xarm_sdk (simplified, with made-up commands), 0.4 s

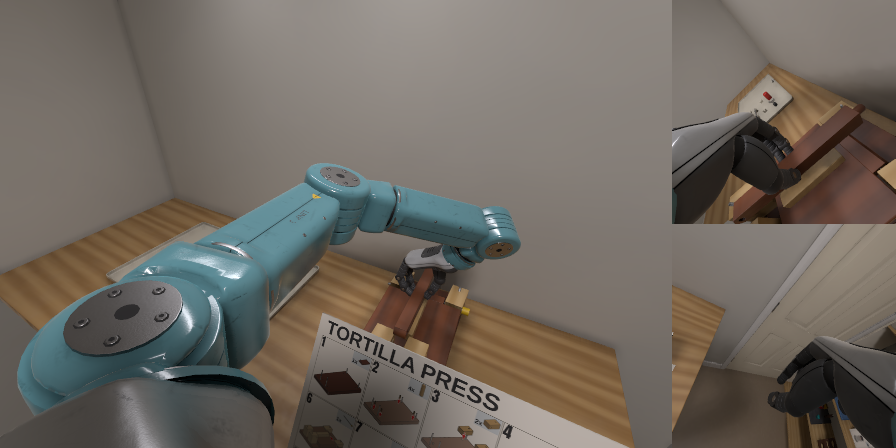R 419 -201 404, 0 0 -100, 100 0 0, 7, tips 15 31 124, 15 63 125, 7 44 74. L 497 431 137, 2 1 -100, 49 -87 0, 19, tips 16 -30 124, 24 -63 126, 6 -63 125. Base. Head 60 31. Camera 86 78 615, 43 74 -52, 87 -50 0
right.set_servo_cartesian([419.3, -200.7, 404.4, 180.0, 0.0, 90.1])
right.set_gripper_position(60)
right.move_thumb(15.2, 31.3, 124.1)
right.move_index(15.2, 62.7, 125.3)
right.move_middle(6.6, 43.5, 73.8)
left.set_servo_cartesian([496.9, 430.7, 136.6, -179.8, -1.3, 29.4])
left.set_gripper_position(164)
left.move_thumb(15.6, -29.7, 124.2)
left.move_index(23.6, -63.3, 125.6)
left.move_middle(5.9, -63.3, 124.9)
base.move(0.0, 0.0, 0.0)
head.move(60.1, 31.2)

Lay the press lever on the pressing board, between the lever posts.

right.set_servo_cartesian([419.2, -200.8, 404.4, 180.0, 0.0, 90.1])
right.set_gripper_position(63)
right.move_index(15.0, 62.6, 125.3)
right.move_middle(6.6, 43.6, 73.9)
left.set_servo_cartesian([497.0, 430.0, 125.7, -179.8, -1.3, 29.3])
left.set_gripper_position(36)
left.move_thumb(17.3, -48.9, 117.8)
left.move_index(22.1, -52.5, 122.3)
left.move_middle(5.5, -54.0, 121.1)
